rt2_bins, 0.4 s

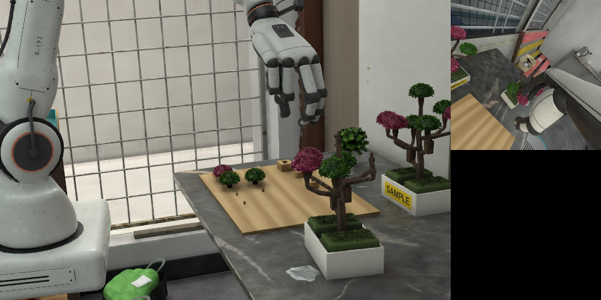R 586 74 257, 0 2 -100, 34 -94 -2, 60, tips 22 26 177, 34 107 178, 9 107 178, -14 57 94, -30 55 85. Base. Camera 289 -1169 544, 11 96 -27, 99 -13 -6

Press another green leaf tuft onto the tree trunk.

0 122 196 95 126 127 141 142 128 128 128 128 128 128 128 128 128 128 128 128 128 128 128 128 128 128
